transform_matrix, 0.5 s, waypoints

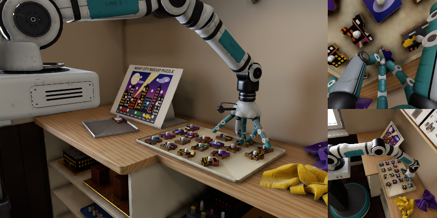R 746 -87 28, 0 0 -100, 100 7 0, 15, tips 0 -14 146, 112 -36 130, 9 13 146, -9 13 146, -113 -36 129. Base. Camera -81 -649 371, 60 77 -23, 79 -62 0
matrix: -0.069 0.998 -0.003 0.746 0.998 0.069 0.000 -0.087 0.000 -0.003 -1.000 0.028; gripper: 0.015; thumb: 0.000 -0.014 0.146; index: 0.112 -0.036 0.130; middle: 0.009 0.013 0.146; ring: -0.009 0.013 0.146; little: -0.113 -0.036 0.129
base: 0.000 0.000 0.000

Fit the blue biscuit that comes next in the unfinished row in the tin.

matrix: -0.069 0.998 -0.002 0.746 0.998 0.069 0.000 -0.087 0.000 -0.002 -1.000 0.038; gripper: 0.000; thumb: 0.000 -0.003 0.141; index: 0.107 -0.035 0.134; middle: 0.003 0.005 0.142; ring: -0.004 0.005 0.142; little: -0.108 -0.035 0.134
